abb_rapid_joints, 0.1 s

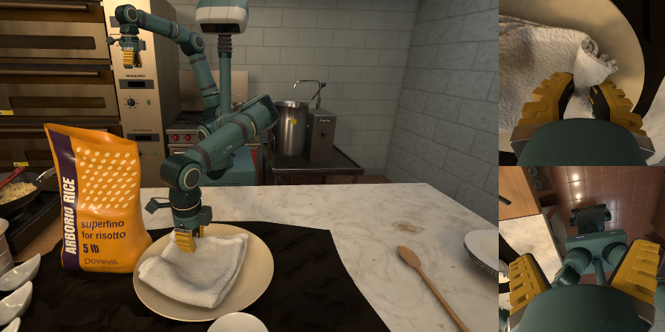R joints -44 19 6 77 -15 99 49, 390 48 448, 0 0 -100, 0 -100 0, 87. L joints -50 -50 -97 84 -60 81 -67, 96 718 64, -5 -13 -99, -32 -94 14, 20. Torso joints 128. Camera 5 1302 490, -8 -93 -36, -100 8 2
T_ROB_R: MoveAbsJ [-43.5,19.1,6.0,76.8,-15.0,99.4,49.0], vmax, fine, tool0;
T_ROB_R: g_MoveTo 87.0;
T_ROB_L: MoveAbsJ [-49.7,-49.9,-97.1,84.5,-59.8,80.6,-66.6], vmax, fine, tool0;
T_ROB_L: g_MoveTo 19.8;
Set_torso [128.1];

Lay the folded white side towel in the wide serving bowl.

T_ROB_L: g_MoveTo 17.7;
